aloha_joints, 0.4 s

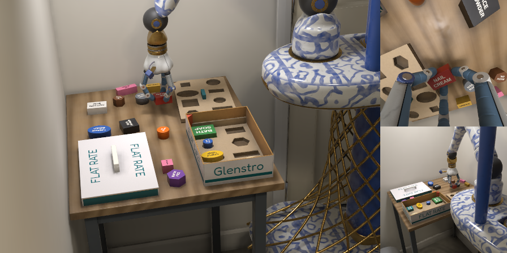R joints 15 46 6 101 -10 33 52, 531 -86 60, 1 -1 -100, 58 -82 1, 35, tips 0 -24 147, 22 13 146, -22 14 147. Torso joints 595. Base. Camera 716 1692 959, -13 -86 -50, -98 18 -5
[0.260, 0.808, 0.112, 1.756, -0.171, 0.578, 0.914, 0.25, 0.000, -0.024, 0.147, 0.022, 0.013, 0.146, -0.022, 0.014, 0.147, 0.595, 0.000, 0.000, 0.000]

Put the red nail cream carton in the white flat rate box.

[-0.061, 0.586, -0.004, 2.059, -0.228, 0.510, 1.253, 0.14, 0.000, -0.016, 0.144, 0.014, 0.008, 0.143, -0.013, 0.007, 0.143, 0.595, 0.000, 0.000, 0.000]
